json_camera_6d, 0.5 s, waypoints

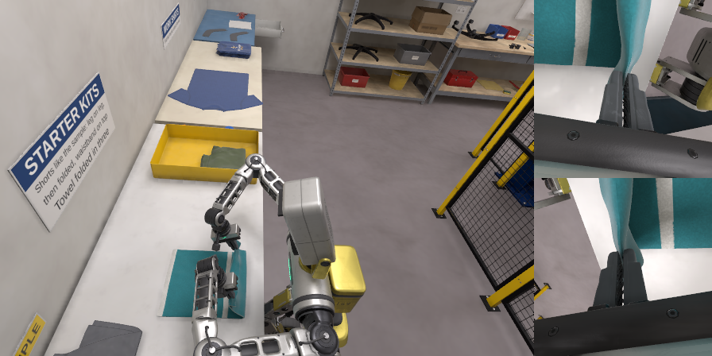R -138 292 1257, 29 69 67, -96 22 19, 4. L -135 438 1104, 28 69 67, 96 -22 -18, 4. Base. Camera 2010, 11 -72 -68
{"right": {"position": [-0.138, 0.292, 1.257], "rotation": [0.021, 0.692, -0.722, -0.957, 0.223, 0.186], "gripper": 0.004}, "left": {"position": [-0.135, 0.438, 1.104], "rotation": [-0.024, -0.690, 0.724, 0.958, -0.222, -0.179], "gripper": 0.004}, "base": [0.000, 0.000, 0.000]}

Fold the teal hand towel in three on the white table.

{"right": {"position": [-0.184, 0.316, 1.280], "rotation": [0.021, 0.690, -0.724, -0.935, 0.269, 0.230], "gripper": 0.001}, "left": {"position": [-0.180, 0.461, 1.126], "rotation": [-0.025, -0.686, 0.727, 0.939, -0.266, -0.219], "gripper": 0.000}, "base": [0.000, 0.000, 0.001]}
